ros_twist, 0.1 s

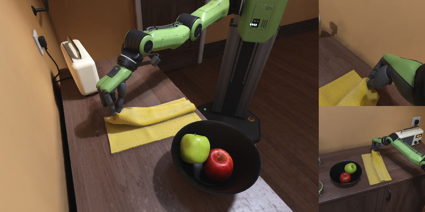R 802 -409 85, 24 1 -97, 85 -48 21, 0, tips 14 36 126, 19 52 126, 7 45 63, -11 43 55. Camera 1157 -123 484, -70 -27 -66, -34 94 -2

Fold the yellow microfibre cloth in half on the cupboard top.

twist: {linear: {x: 0.076, y: 0.028, z: -0.067}, angular: {x: 0.14, y: -0.49, z: -0.09}}
gripper: {position: 0.000}
thumb: {thumb_x: 0.000, thumb_y: 0.000, thumb_z: 0.000}
index: {index_x: 0.000, index_y: 0.000, index_z: 0.000}
middle: {middle_x: 0.000, middle_y: 0.000, middle_z: 0.000}
ring: {ring_x: 0.000, ring_y: 0.000, ring_z: 0.000}
